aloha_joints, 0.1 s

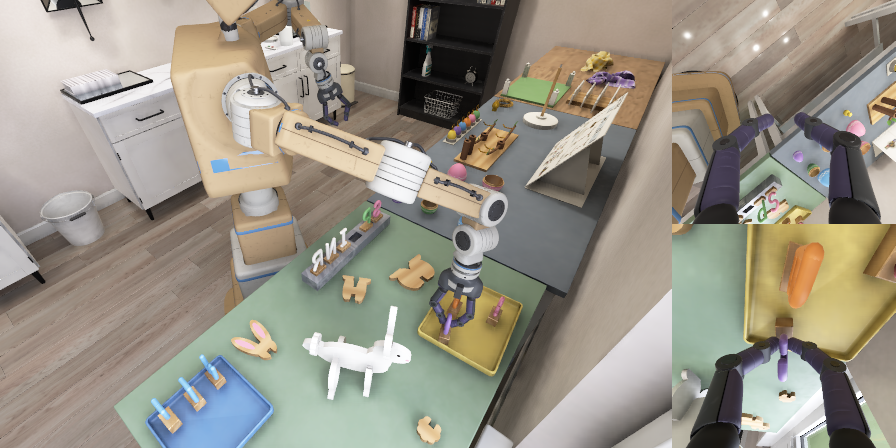R joints 83 49 -121 53 -66 9 141, 367 -568 819, -14 -15 -98, 74 -67 0, 6, tips 0 -12 146, 0 10 147. L joints 106 42 -112 133 -73 -20 -1, 369 260 958, 35 -1 -94, 94 1 35, 23, tips 0 20 146, 0 -20 147. Torso joints 542. Base. Camera -12 -940 1547, 21 72 -66, 95 -30 -2
[1.844, 0.735, -1.951, 2.323, -1.268, -0.352, -0.020, 0.18, 0.000, 0.020, 0.146, 0.000, -0.020, 0.147, 1.455, 0.855, -2.107, 0.929, -1.154, 0.164, 2.459, 0.04, 0.000, -0.012, 0.146, 0.000, 0.010, 0.147, 0.542, 0.000, 0.000, 0.000]

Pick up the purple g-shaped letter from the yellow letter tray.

[1.843, 0.733, -1.951, 2.322, -1.268, -0.352, -0.020, 0.18, 0.000, 0.021, 0.146, 0.000, -0.020, 0.147, 1.458, 0.858, -2.105, 0.936, -1.158, 0.161, 2.461, 0.00, 0.000, -0.006, 0.144, 0.000, 0.002, 0.143, 0.542, 0.000, 0.000, 0.000]
